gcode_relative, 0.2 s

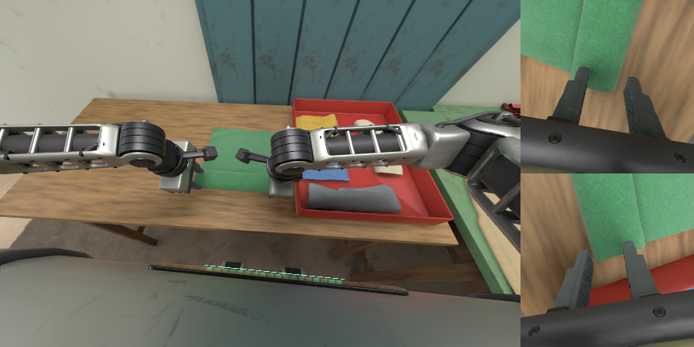R 343 -15 854, 26 6 -96, 96 2 26, 31. L 337 201 855, 27 -6 -96, -96 -4 -26, 37. Base. Head 5 58. Camera 109 6 1272, 53 5 -85, 9 -100 0

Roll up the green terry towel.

T2 G91 G1 X0.7 Y0.0 Z0.0 A0.0 B0.0 C0.0 S30.6
